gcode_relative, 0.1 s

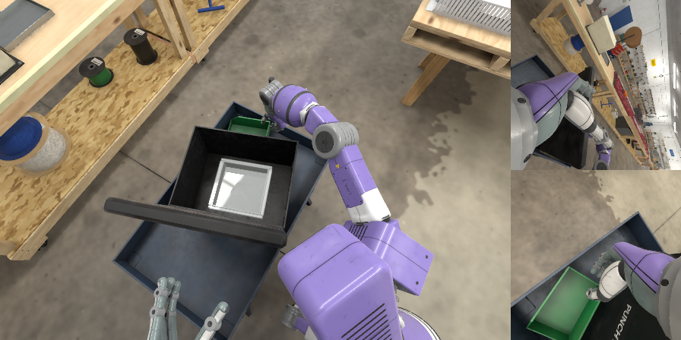R 598 -504 844, 51 18 -84, -79 -28 -54, 32, tips 15 23 124, 23 70 126, 6 70 125, -10 40 66. L 384 75 1357, 28 -96 1, -87 -25 43, 96, tips 15 12 123, 21 -106 124, 4 -106 125, -13 -107 122. Camera 303 -18 1762, 24 -29 -93, -85 -52 -6

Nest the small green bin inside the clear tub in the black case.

T1 G91 G1 X1.8 Y1.7 Z-12.2 A-0.2 B0.5 C-0.1 S32.1
